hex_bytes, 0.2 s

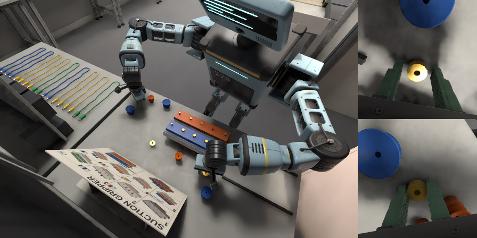R -198 713 602, -1 100 0, -52 -1 85, 26. L 140 711 222, 0 100 1, -97 0 23, 41. Base. Camera 729, 3 82 58, 100 -3 0

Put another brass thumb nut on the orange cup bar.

800800800800800800D8880A802820800800800A01800800800
